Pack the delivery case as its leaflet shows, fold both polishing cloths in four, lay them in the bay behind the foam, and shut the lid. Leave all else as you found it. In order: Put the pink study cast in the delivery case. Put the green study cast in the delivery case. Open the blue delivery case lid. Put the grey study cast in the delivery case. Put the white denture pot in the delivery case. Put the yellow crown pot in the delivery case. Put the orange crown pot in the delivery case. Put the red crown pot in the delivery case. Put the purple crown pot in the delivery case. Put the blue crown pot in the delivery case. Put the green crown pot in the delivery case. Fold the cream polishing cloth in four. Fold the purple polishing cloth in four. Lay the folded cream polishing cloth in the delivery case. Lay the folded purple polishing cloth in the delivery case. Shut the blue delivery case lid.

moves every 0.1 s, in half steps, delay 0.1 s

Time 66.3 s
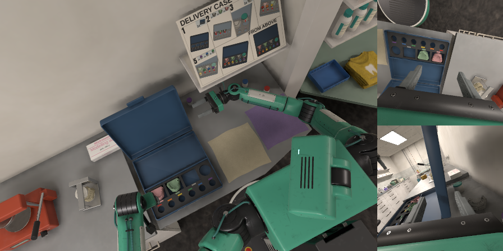C567 R465805393410500456457525587064e602802384 L425761276496600508410500456080e448699181

hold
hold
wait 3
R504496499
L504498499
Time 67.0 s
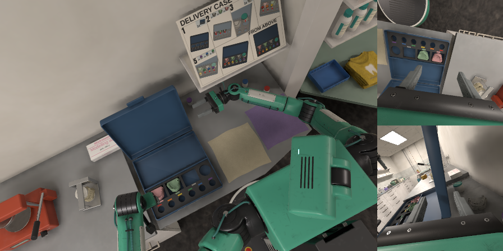C567 R465805393410500456457525587060e602802384 L424761276496600507410500456080e448699181

hold
hold
Re500494506
Re505480521
Re507466533
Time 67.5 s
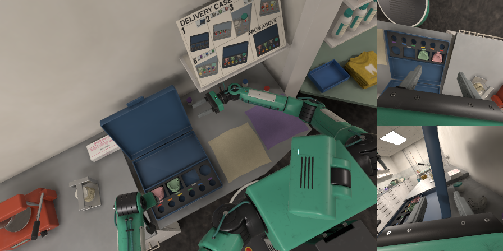C567 R465805393410500456457525587060e602802385 L425761276496600507410500456080e448699181

R504496499e506460536
R504498499e504458535
Re500458532
Re498458530
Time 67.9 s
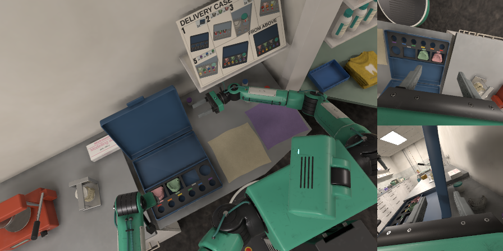C567 R466804393410500456457525587060e604791394 L425761276496600507410500456080e448699181

Re497458527
hold
hold
hold
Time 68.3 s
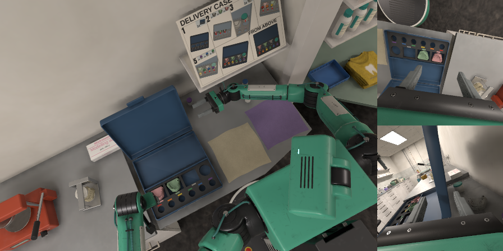C567 R466804393410500456457525587060e604786397 L424761276496600507410500456080e448699181

hold
R489498493
R474498486e470496498
R461498480
